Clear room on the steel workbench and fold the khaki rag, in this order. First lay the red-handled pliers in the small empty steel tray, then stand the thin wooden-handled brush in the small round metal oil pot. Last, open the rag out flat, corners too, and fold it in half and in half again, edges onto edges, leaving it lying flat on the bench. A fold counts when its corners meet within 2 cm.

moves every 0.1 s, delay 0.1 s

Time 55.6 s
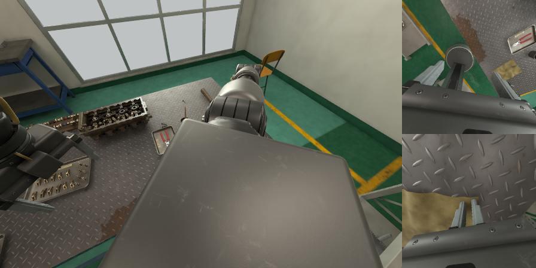C553 R548708368501600500587499450014e547577380 L427579275500600500532500595110e414493215

R505501497500500500497
R500501499500500500497
R500501499
R499501500500500500497
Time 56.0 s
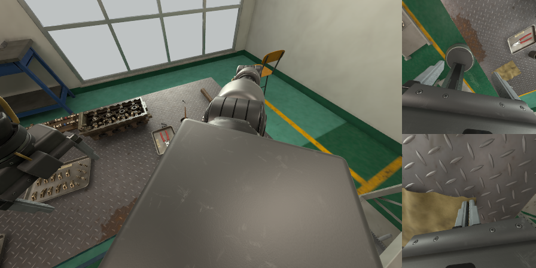C553 R552708366501600500587499450004e547577380 L427579275500600500532500595110e413493215

R499498500
R499491500
R496481504500502500509
R490472512500505500500
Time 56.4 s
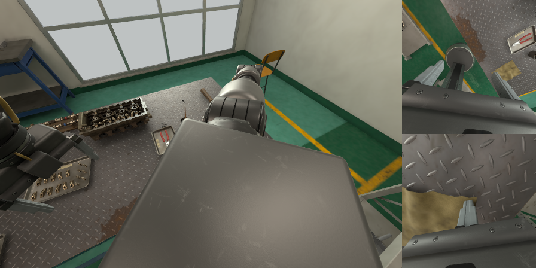C553 R552707366501600500587499450000e547576380 L427579275500600500532500595110e413493215

R480473522500511501532
R471483532500518501500
R467495537500522501539
R465502540500523500500
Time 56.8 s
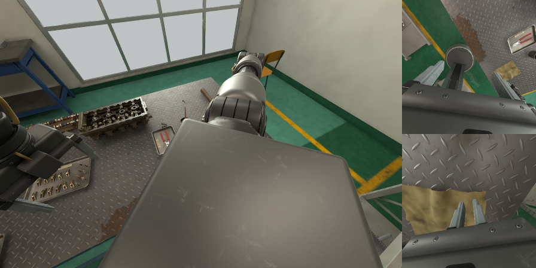C553 R547699372500600500581500442019e546566383 L427579275500600500532500595110e413493215

R470508534500520500514
R480516522500513500500
R490521511500506500500
R496520503
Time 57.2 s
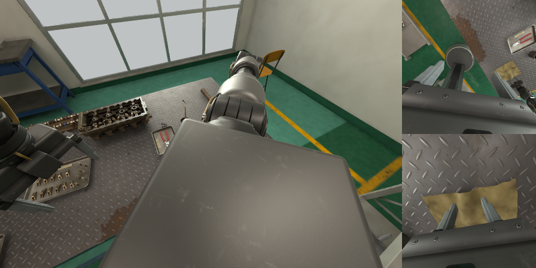C553 R534701386500600500560500420055e543569383 L427579275500600500532500595110e414493215

R499515501
R500512500
R500509500
R500505500
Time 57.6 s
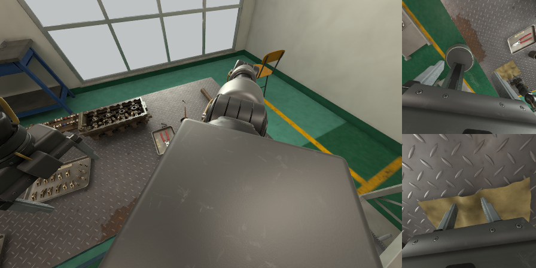C553 R533708387500600500559500419055e542576382 L427579275500600500532500595110e413493215

R500503500500500500515
hold
hold
hold
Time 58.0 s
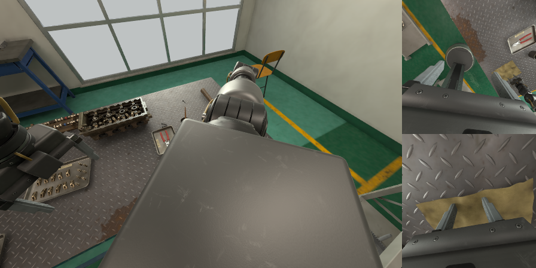C553 R533709388500600500559500419066e542577382 L427579275500600500532500595110e413493215

R500503499500500501516
hold
hold
R501503499
